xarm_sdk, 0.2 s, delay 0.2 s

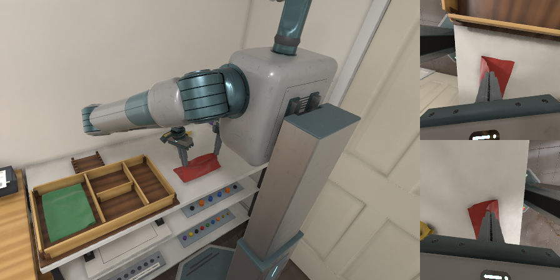R 421 -178 80, -13 18 -97, -94 28 18, 2. L 426 27 83, -14 -18 -97, 95 27 -18, 2. Base. Camera -319 550 855, 62 -56 -56, -60 -79 12
right.set_servo_cartesian([421.1, -178.0, 80.1, 169.6, 7.7, -107.8])
right.set_gripper_position(12)
left.set_servo_cartesian([426.0, 26.7, 82.7, -169.5, 7.6, 107.4])
left.set_gripper_position(14)
base.move(0.0, 0.0, 0.0)

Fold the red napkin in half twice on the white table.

right.set_servo_cartesian([424.8, -177.6, 78.5, 168.7, 8.0, -109.4])
right.set_gripper_position(0)
left.set_servo_cartesian([429.5, 27.1, 81.0, -168.5, 8.0, 108.6])
left.set_gripper_position(0)
base.move(0.0, 0.1, 0.0)
